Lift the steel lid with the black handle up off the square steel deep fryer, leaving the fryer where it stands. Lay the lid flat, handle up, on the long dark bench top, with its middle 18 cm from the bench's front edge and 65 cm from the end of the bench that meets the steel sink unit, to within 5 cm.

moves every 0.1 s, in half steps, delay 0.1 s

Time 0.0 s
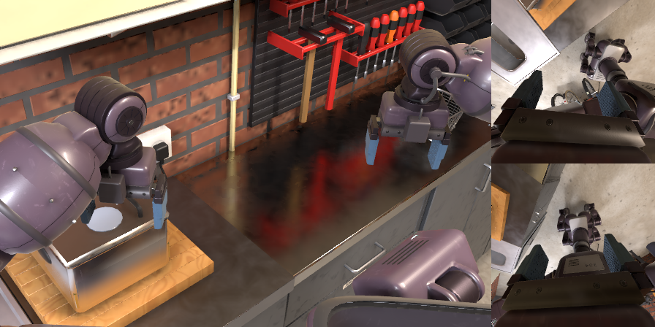C537 R571633435500600500600500493094e653613428 L462637399501600501600499493094e416633340

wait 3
L499502502
L496504505501498498500
L496504507500496497500e497508503
L496504507500496497500e496512507
L495506509500496497500e495512509
L494508510500496497500e495512506
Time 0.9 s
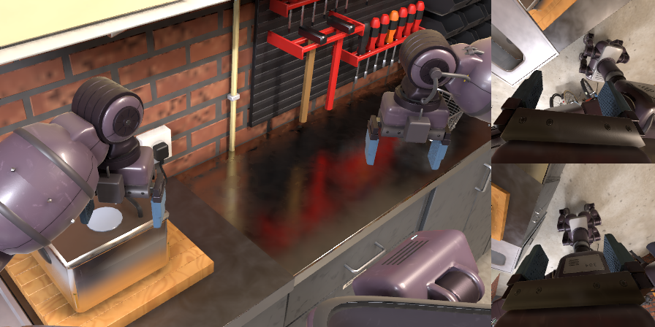C537 R571633435500600500600500493094e653613429 L462638400502600501600498495094e415634340

L494508510501494496500e496512507
L494510513501494496500e495516509
L491512519500494494500e495518512
L491512519500494494500e495518512
L491514519500492494500e494518513
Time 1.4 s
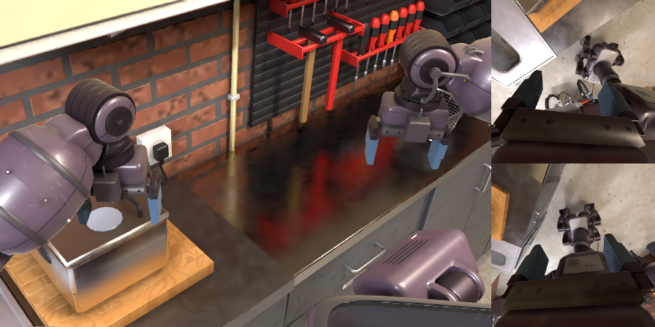C537 R571633435500600500600500493094e653613428 L460640403506600501600494500094e414638342

L493514520501490496500e495518514
L492516522500490494500e494518516
L492518525500492494500e495520517
L492516527500492494500e496518520
L492520527498490496500e496520523
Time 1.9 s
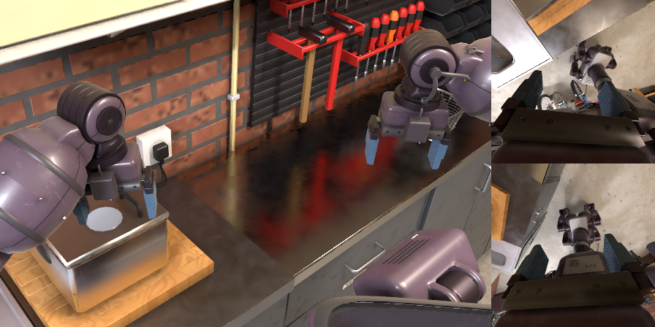C537 R571633435500600500600500493094e653612428 L458644409511599502599489507094e413642346

L494518532498490496500e497520524
L494520532498490496500e497520524
L495518533498490496500e498520527
L497518534498490496500e498516527
L496520531498488496500e498516527
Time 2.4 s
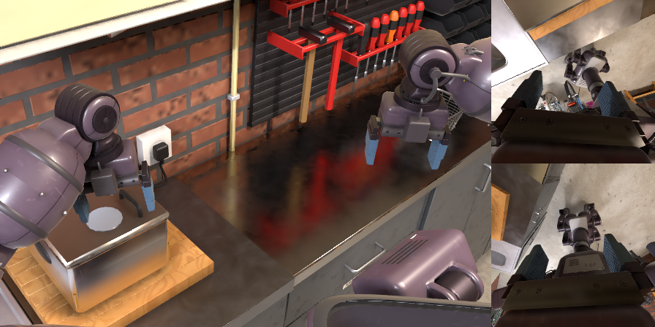C537 R571633435500600500600500493094e653613428 L456649417515599501598485516094e412647352

L497520537500488497500e499514528
L498520538498490499500e501512530
L498522538497490500500e502512531
L500518540497488500500e501512530
L500516537498488499500e502508531
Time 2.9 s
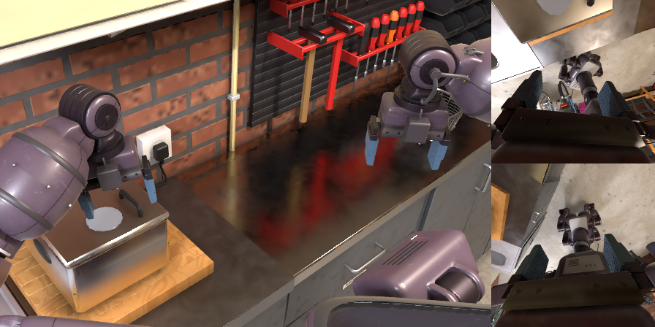C537 R571633435500600500600500493094e653613429 L456654426517599500595484526094e412651360

L499514534498488499500e502504528
L498518536497490500500e503504530
L500518540497488503500e503504530
L500518540497488503500e505504531
L501512535499488504500e503500527
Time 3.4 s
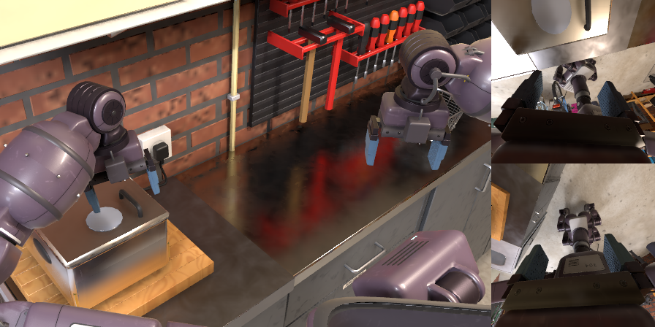C537 R571633435500600500600500493094e653613429 L455658435516599500592485536094e412652367

L499510531499488504500e505498528
L499508531499488504500e505494525
L498514533497490503500e504498522
L497512534499490504500e504498522
L496510529499488504500e504498520
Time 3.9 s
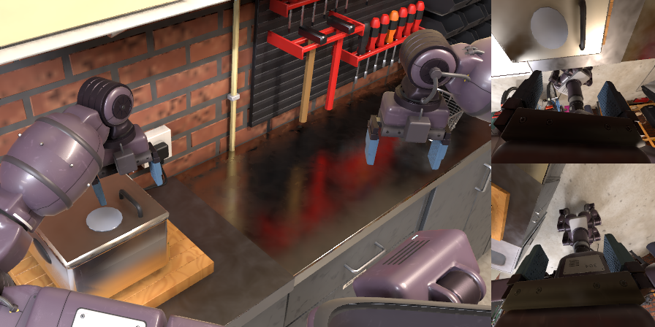C537 R571633435500600500600500493094e653613428 L455661444513599499588488545094e414651374

L498504527500488506500e504494517
L496504523500488506500e505492518
L496504526500490506500e505494518
L495506524499490504500e505492515
L494504522500490506500e504492511
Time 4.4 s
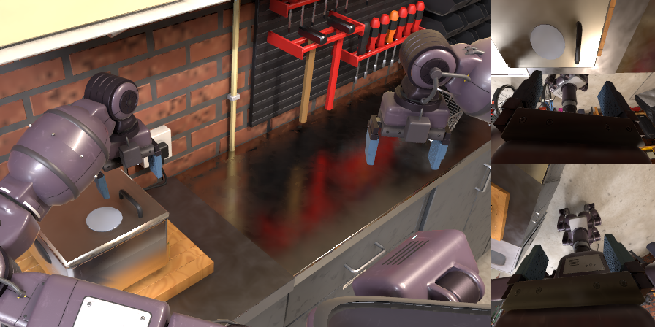C537 R571633435500600500600500493094e653613429 L454663451509600500584493554094e415649379

L493500517500490506500e504492511
L494500516500492506500e504492511
L494504516499492504500e503492508
L494504516500492503500e503492505
L494502513500492503500e503492505
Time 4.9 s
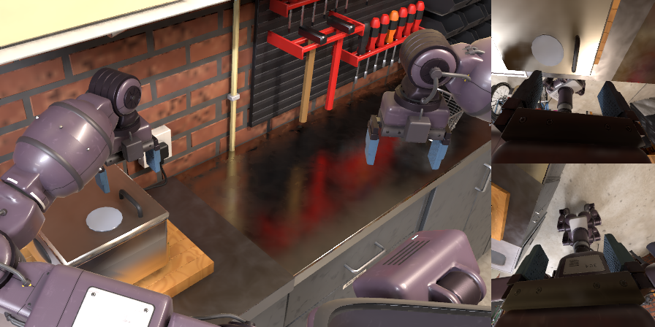C537 R571633434500600500600500493094e653613428 L453664455504600500579497561094e416647382

L494498510502494504500e503492505
L496498507502494504500e503492505
L496502507500494503500e502496504
L495502509e502496504
L496500505502498501500e502496501
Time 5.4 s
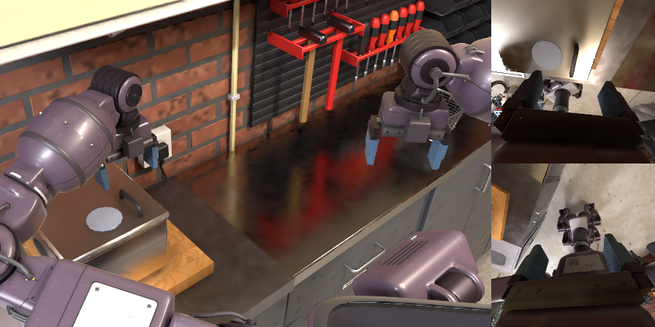C537 R571633435500600500600500493094e653613428 L452664458501600500576499565094e417645384

L497500500502498501500e502496501
Le502496501
hold
L500498497
hold
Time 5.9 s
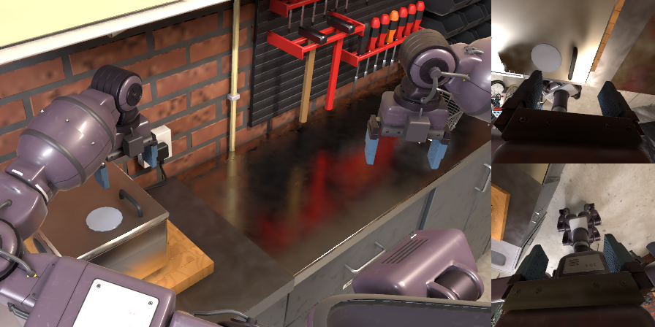C537 R571633435500600500600500493094e653613428 L451664459500600501575499566094e417645384

hold
L500502503
hold
L497504503500500500460
L492518512500500500460
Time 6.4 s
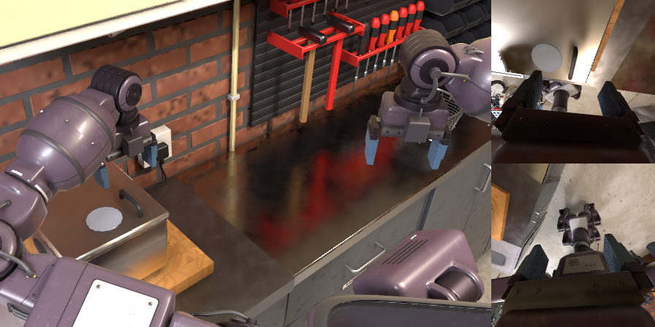C537 R571633435500600500600500493094e653613428 L451664459501600501575499566094e417645384

L487538521500502500460
L487556521
L490566515499502502500
L493566508500502500461
L496558505
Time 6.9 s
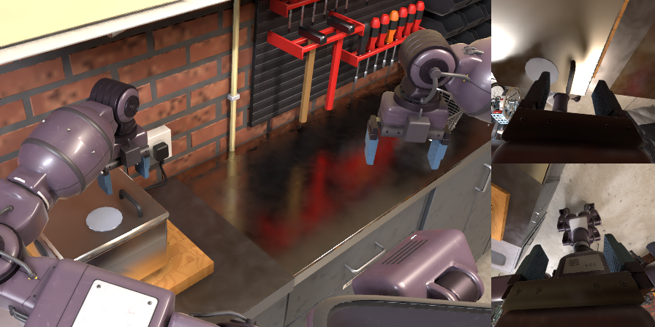C537 R571633435500600500600500493094e653613428 L448674463500600500576499566064e417649385

L499544502
L500528500
hold
hold
L500500500500500500460
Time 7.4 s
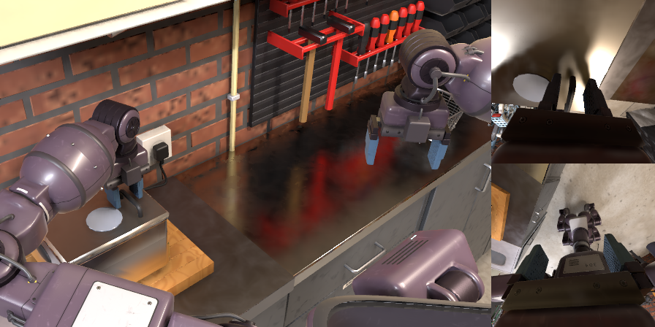C537 R571633435500600500600500493094e653613428 L448684463501600501576499565040e416651384

hold
hold
hold
hold
hold
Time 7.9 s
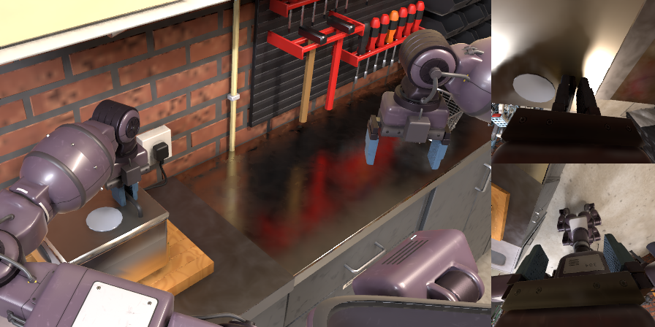C537 R571633435500600500600500493094e653613428 L448684463501600500576499565010e416651384

hold
L500492500
L500480500
L500462500
L502446501
L502446501500500503500
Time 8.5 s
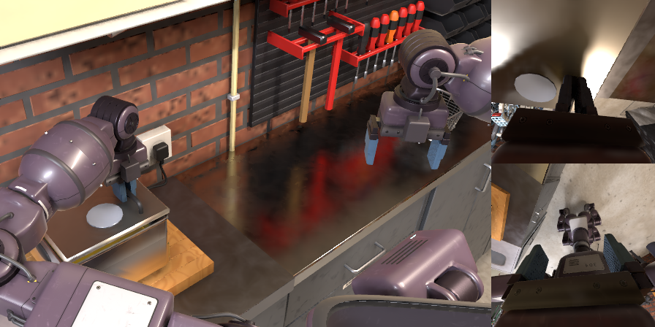C537 R571633435500600500600500493094e653613428 L448681464501600501576499565010e416650384

L502462501
L500482500
L500492500
hold
hold
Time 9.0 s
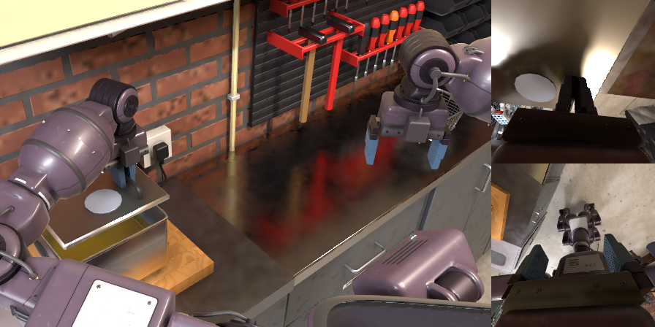C537 R571633435500600500600500493094e653613428 L448673464501600501576499565010e417650386

hold
L515498508
L532496518e509514532
L556496530e518514553
L571494541e527508566
L588498548e535504578
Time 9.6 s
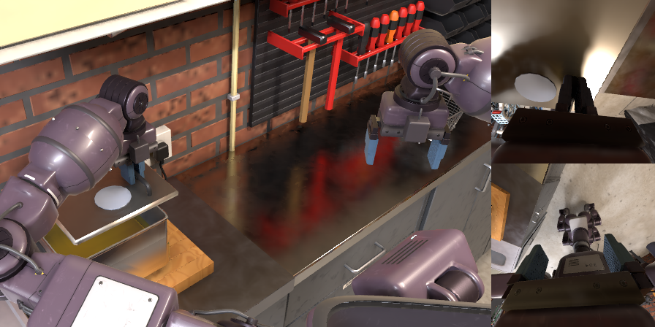C537 R571633435500600500600500493094e653613428 L454672467501600501576499565010e419652392

L594498553e542496579
L597504550e546496581
L597504553e552498577
L594508550e555498577
L594508553e559496573
